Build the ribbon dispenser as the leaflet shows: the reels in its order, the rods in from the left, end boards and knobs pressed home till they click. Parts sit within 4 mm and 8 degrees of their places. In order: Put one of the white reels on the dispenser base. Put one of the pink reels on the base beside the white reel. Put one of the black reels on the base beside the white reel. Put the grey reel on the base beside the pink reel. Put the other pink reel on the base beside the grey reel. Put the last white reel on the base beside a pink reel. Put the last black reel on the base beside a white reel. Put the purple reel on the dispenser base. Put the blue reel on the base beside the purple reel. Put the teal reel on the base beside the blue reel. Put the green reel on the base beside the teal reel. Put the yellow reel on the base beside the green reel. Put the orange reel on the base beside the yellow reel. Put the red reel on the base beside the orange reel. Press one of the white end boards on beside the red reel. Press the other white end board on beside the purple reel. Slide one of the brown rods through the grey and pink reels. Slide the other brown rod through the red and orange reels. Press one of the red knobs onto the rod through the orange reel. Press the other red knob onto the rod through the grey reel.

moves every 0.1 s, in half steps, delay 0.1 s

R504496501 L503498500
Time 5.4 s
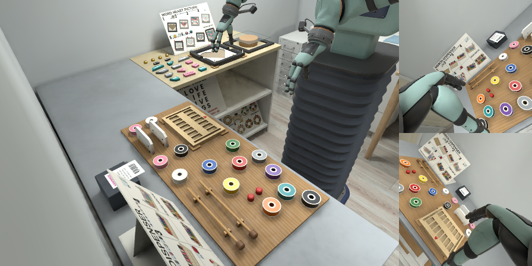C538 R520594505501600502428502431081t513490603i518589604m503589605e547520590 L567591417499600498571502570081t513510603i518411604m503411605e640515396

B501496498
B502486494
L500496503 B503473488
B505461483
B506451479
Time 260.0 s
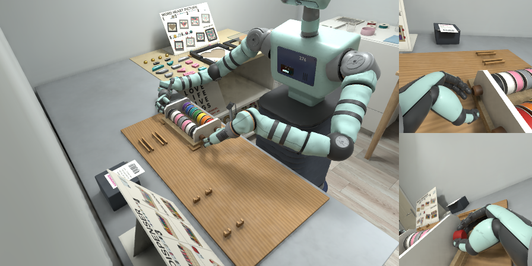C538 R455664503560522423423490437014t513525604i521550605m506553605e515656579 L502664449469566569577475559030t513482604i521439605m505439606e602640402

R502496501
Li499500500
L502498501
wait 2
R503496500t501512497i498494498m499493497
R504496498t500504499i499498499m500497499 L504496498
Rt500499500i500501500m500501500
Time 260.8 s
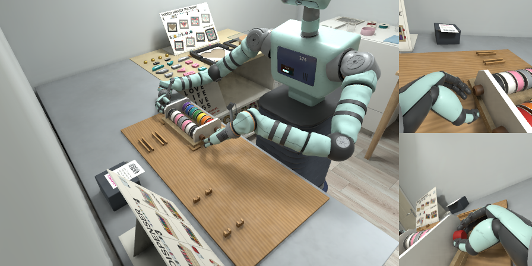C538 R455664503560522423423490438014t513524604i520550605m506553605e515656579 L503664449469566569577475559030t513482604i520439605m505439606e602640402

Rt500499500i500502500
Rt500499500i500502500m500502500
Rt500498500i500503500m500502500
Rt500495500i500507500m500506500
Rt500491500i500511500m500510499
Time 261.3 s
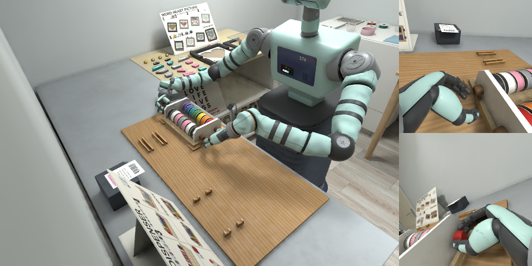C538 R455664503560522423423490437020t513522604i520553605m506556606e515656579 L503664449469566569577475559030t513482604i520439605m505439606e602640402

Rt500493500i500510500m500508499
Rt500496500
Rm499501500
R502496501t500499500i500502500m499501500 L504498498
R498494506 L510496490
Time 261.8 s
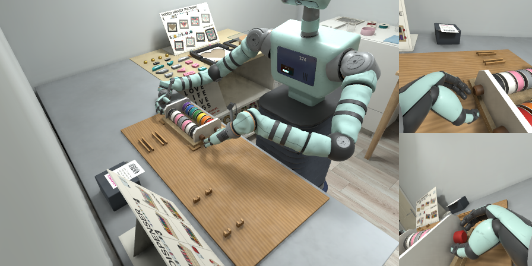C538 R455664503560522423423490437037t513514604i520564605m505564605e515656579 L503664448469566569577475559030t513482604i520439605m505439606e602640402

R492490514 L518492481t500504500i500497500m500497499
R484480526 L531482471i500496500m500496499
R477472535t500497500i500502500m500502500e485486493 L541472461i500497500m500497500
R481470536e488488493 L548460459t500507500i500493500m500493500
R490472535i499502500m500502500e490486503 L548452462t500507500m500493500
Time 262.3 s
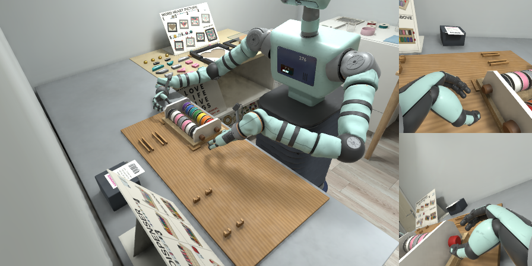C538 R450659510560522423423490437041t513512604i521566605m505566605e513653579 L511659440468566568576475560038t513486604i520435605m505435605e611636395

R493474538t500496500i499505500m500505500e494490508 L541458471m500494500
R496478540e496494505 L529468480i500497500
R497480539t500497500i500503500e498494506 L516482490
R498484532e498494503
R501490518e497498498
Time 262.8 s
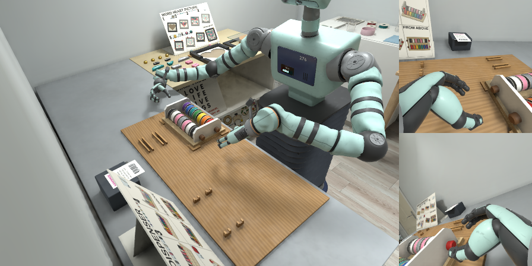C538 R448654520560522423422490438049t512509604i520570605m505571605e512651582 L517652435468566568577475559050t513492604i520429605m505430605e618631391

hold
hold
hold
hold
hold
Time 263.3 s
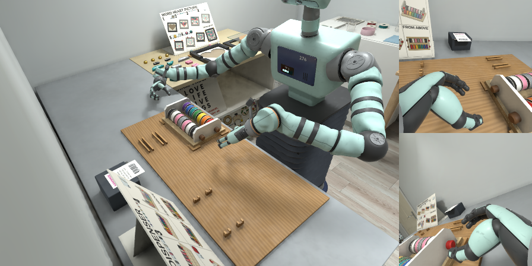C538 R448654521560522423423490437049t512508604i520570605m505571605e512651582 L517652435469566569577475559050t513492604i520429605m505429605e618631391

hold
hold
hold
hold
hold
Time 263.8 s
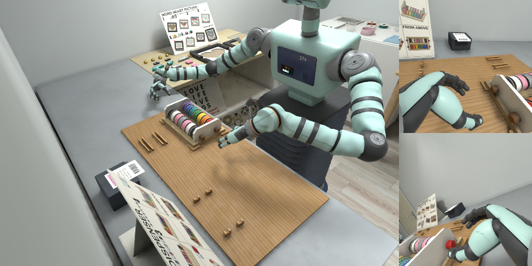C538 R448654521560522423423490437049t512508604i520570605m505571605e512651582 L517652435469566569577475559050t513492604i520429605m505429605e618631391

done
